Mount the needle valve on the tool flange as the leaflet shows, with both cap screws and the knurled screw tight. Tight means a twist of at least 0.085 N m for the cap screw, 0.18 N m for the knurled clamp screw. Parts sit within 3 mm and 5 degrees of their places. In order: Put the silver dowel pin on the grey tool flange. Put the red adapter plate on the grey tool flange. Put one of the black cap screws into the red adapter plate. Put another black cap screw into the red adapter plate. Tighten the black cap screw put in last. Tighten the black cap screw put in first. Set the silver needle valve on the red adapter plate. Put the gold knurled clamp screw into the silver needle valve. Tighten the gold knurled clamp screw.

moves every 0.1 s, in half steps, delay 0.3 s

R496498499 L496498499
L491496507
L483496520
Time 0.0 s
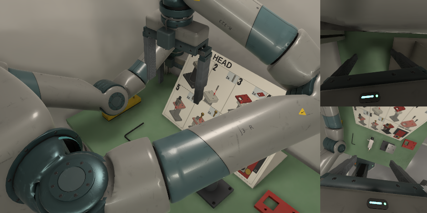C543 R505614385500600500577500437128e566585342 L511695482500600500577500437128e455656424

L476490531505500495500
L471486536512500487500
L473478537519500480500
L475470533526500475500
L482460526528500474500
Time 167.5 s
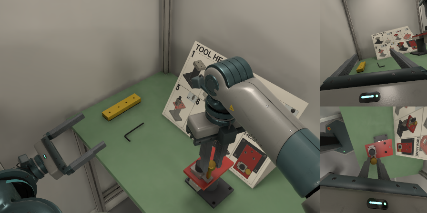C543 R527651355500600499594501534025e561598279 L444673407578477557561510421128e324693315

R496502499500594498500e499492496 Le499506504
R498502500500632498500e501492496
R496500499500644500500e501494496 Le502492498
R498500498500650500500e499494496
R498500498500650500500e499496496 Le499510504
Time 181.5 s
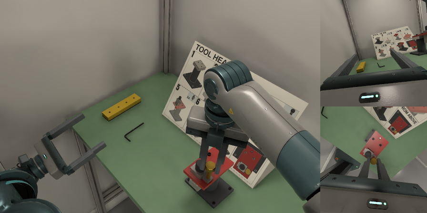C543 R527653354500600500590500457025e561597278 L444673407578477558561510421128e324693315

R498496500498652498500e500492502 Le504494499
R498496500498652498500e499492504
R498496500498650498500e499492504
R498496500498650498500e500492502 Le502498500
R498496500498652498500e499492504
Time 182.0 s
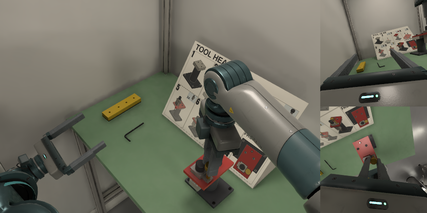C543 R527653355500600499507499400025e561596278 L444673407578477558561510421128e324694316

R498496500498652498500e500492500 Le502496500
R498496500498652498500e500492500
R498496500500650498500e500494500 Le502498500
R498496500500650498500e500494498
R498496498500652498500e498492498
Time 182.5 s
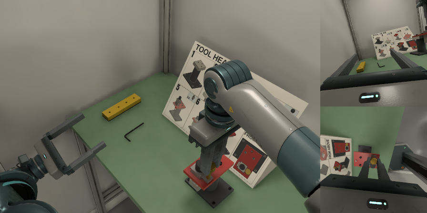C543 R527653355500600499417499445025e561594278 L444673407578477558561510421128e324694315

R498496498500652498500e500492498 Le502498500
R498496498498652498500e500492498
R498496498498650498500e500492498
R498496498498650498500e500492498
R499496496498652498500e500494498
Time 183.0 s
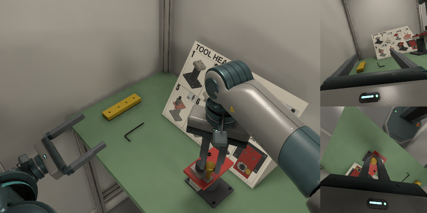C543 R527653355499600500411500546025e560593278 L444673407578477558561510421128e324694315

R499496496498652498500e500494498
R498496498498652498500e500492500
R498496498498652500500e498492502
R498496498498648500500e500492502 Le499506504
R498496498498612500500e500494502
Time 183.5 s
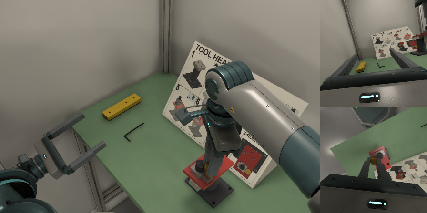C543 R527653355499600500496500600025e560592277 L444673407578477557561510421128e324693315

R498496498498566500500e499494504
R498496498498528500500
hold
hold
hold
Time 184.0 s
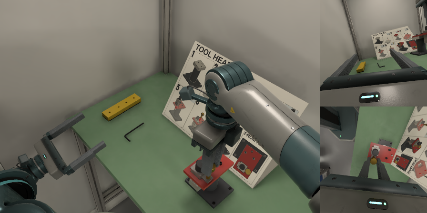C543 R527653354499600500570500571025e560590276 L444673407578477558561510421128e324693315

R496496497498456500515
R496498497498412500509
R496498499498374500500
R496498501500358500500e501506506
R496498501500352500500e502504502
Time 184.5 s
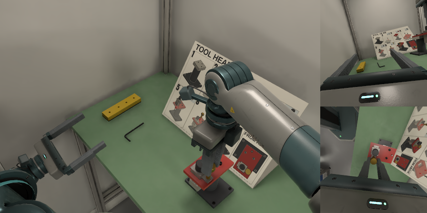C543 R527653354499600500563500577037e560590276 L444673407578477557561510421128e324693315

R496498501500350500500e502504502
R496498499500350500500e500504502
R498498500500350502500e500506500 Le500504502
R498498500502348502500e500508498
R498496500502348502500e500508500
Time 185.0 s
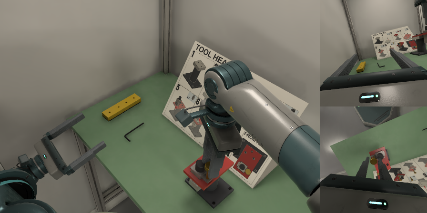C543 R527653354500600499470501595034e560592277 L444673407578477557561510421128e324693315

R498498500502348500500e500508500
R498498500500350500500e502508502
R496498499500350500500e502508502
R496498499500350500500e502508502
R496500499500348502500e500508502 Le500502502
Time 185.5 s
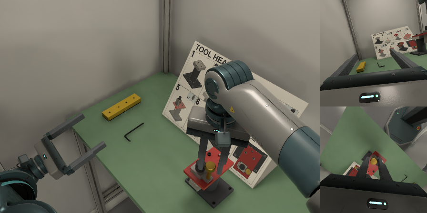C543 R527653354499600499402500520034e560593278 L444673407578477558561510421128e324693315

R498498500500348502500e500506502
R498498500500348502500e500508500 Le499510504
R498496500502350500500e500506498
R496496499502350500500e500506500 Le502498500
R496498497500350500500e500506502
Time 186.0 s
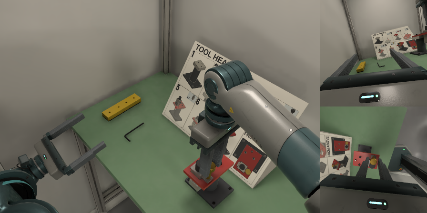C543 R527653354500600499435499424034e561594278 L444674407578477558561510421128e324693315

R496500499500348500500e500508502 Le499508504
R496496499500348500500e499508504
R498496500500348500500e500506500 Le502496500
R498498498500350500500e500508500
R498498498500350502500e500506500
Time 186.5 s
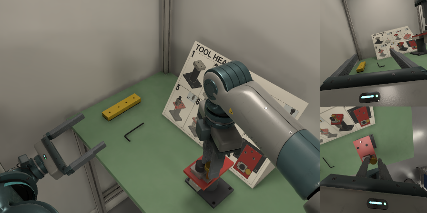C543 R527653354500600499534500406034e561596278 L444673407578477558561510421128e324694316

R496498499500350502500e499508504
R496496501500352500500e500506502 Le502498500
R496498501500386500500
R496496499500432500500
hold
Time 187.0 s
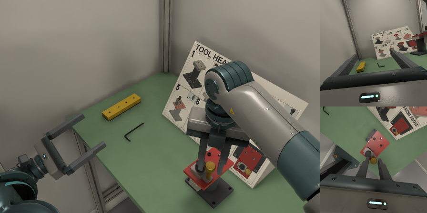C543 R527653354499600499599501483034e561597278 L444673407578477558561510421128e324694316

R498498500
hold
hold
R498498500500544498466
R498498500500586498500
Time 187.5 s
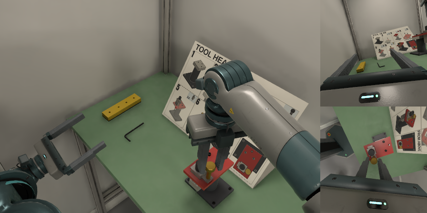C543 R527653354499600499597501523034e561598278 L444673407578477557561510421128e324693315

R496498499500624498500e500494498
R496496499500640498500e501490496
R496498499500648498500e500490498
R496498497498650498500e500492500 Le500504502
R496498497498652498500e500494500
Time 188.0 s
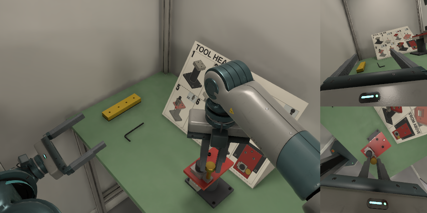C543 R527653354500600499597500477025e561598278 L444673407578477557561510421128e324693315

R496498497498652498500e500494502
R496496499498652498500e499494504
R496496499498652500500e500492502 Le502498500
R496496499498650500500e499492504
R496496499498650500500e500492502 Le502494498
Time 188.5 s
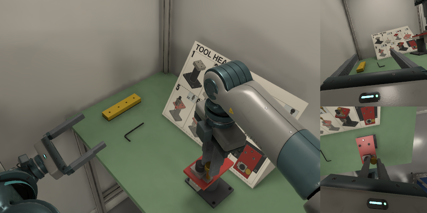C543 R527653355500600500528500404025e561596278 L444673407578477558561510421128e324694315

R496496499498650500500e500492502
R496496499498652500500e500494502
R496498499498652500500e500494502
R498498500498652500500e500494500
R498498500498652500500e500492500
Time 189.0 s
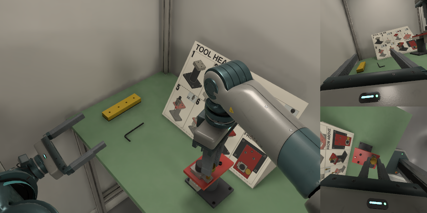C543 R527653355500600499423499436025e561594278 L444673407578477557561510421128e324693315

R498498500498652498500
R498498500498652498500
R498500498498650498500
R498500498498650498500e501494496
R498500498498650498500e499490496 Le499506504
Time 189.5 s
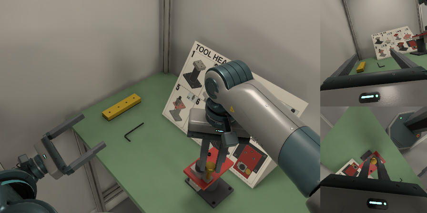C543 R527653355499600499403499526025e560593278 L444673407578477557561510421128e324693315

R498500498498652498500e498488498
R498498498498652498500
R498498498498652498500
R498498498498652498500
R498498498498648498500e499492504
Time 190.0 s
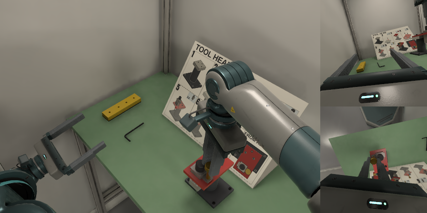C543 R527653355499600500475500597025e560592277 L444673407578477558561510421128e324693315

R498498498498612500500e499492504
R498498498498566500500
R498498500498528500500
hold
hold
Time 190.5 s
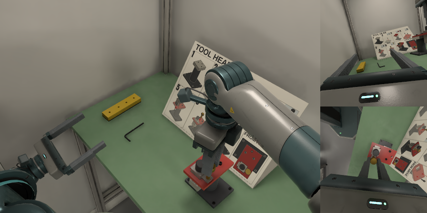C543 R527653355500600500565500576025e560591276 L444673407578477557561510421128e324693315

hold
R498498500498460500514
R498498500500420500509
R496500499500382500500
R496500499500364500500e500504502
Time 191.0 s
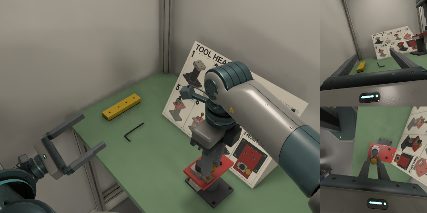C543 R527653355500600500570500571025e560590277 L444673407578477558561510421128e324692315

R494498499500354500500e499502504
R494498499500350500500e499502504
R496498499500348502500e500504502
R498498500500348502500 Le502502502
R500498500500350502500
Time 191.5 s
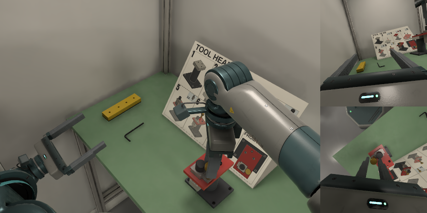C543 R527653354500600500494500600034e560592277 L444673407578477557561510421128e324693315

R498498500502350500500
R496500497502350500500
R496498497502348500500
R498498498500348500500
R498496500500348500500e500502502
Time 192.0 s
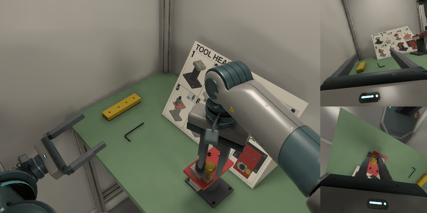C543 R527653354499600499406500534034e560593278 L444673407578477557561510421128e324693315

R498498500500350500500 Le502500500
R496498499500350502500
R496496499500350502500
R496498499500348502500
R496498499500348500500
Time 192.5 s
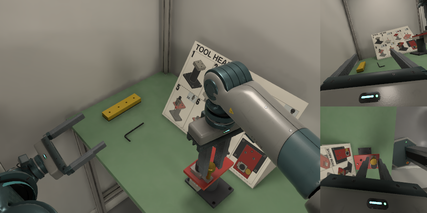C543 R527653354500600499418500443034e560594278 L444673407578477557561510421128e324694315

R496498501500348500500
R498498500500350500500e500504502
R498496500500350502500e500502500 Le500500502
R498496500500350502500e500502500
R498496502500348502500e502504500
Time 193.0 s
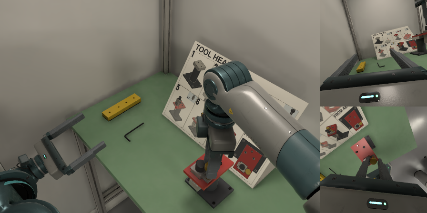C543 R527653354500600499510499401034e561596278 L444673407578477558561510421128e324693315

R498498500500354500500 Le502500500
R498498502502390500500
hold
R496498499500474500500
hold
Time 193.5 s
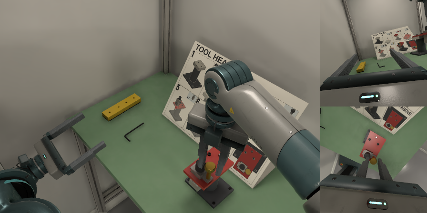C543 R527653354500600499591500459034e561597278 L444673407578477557561510421128e324693315

hold
hold
R498498500500540498466
R498498500500582498500e501492496
R496498499500620498500e500490498
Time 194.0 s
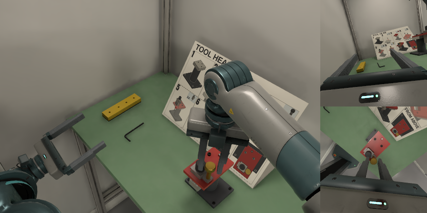C543 R527653355500600499597500476034e561598278 L444673407578477557561510421128e324693315

R496498499500638500500e498488498
R496498499500646500500 Le500502502
R498498498500650500500
R498498498500650500500
R498498498500650498500
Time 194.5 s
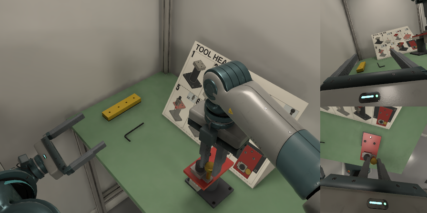C543 R527653354500600499563500422025e561596278 L444673407578477558561510421128e324693315

R496498497498652498500
R496496497498652498500
R496496497498652498500
R496498497498650500500e500492500
R496498497498650500500e500492500
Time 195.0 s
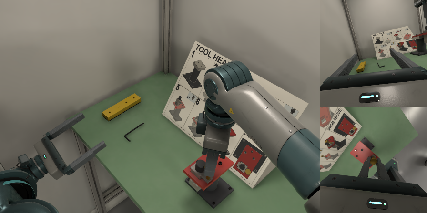C543 R527653355500600500464499407025e561595278 L444673407578477558561510421128e324693315

R496498497498652500500e498488500
R496498497498652500500e500492500 Le499508504
R496496497498652500500e498492500
R496496497498650500500e500492502 Le502496500
R496496499498652498500e499492504
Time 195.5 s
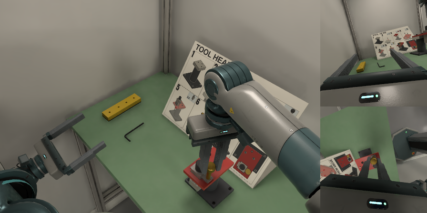C543 R527653355499600500401499486025e561594278 L444674407578477558561510421128e324693315

R496496499498652498500e500492502 Le502494498
R496496499498652498500e500492502
R496496499500652498500e500494498 Le502498500
R498498500500654498500e501494496
R498498500500654498500e500494498
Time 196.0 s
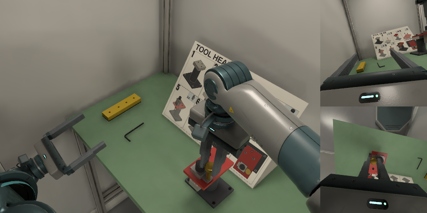C543 R527653354500600499439500579025e560592278 L444673407578477557561510421128e324694315

R498498500498652500500e500492500
R498498498498648500500e498492500
R498498498500610500500 Le499506504
R496498497498564500500
R496498499498528500500
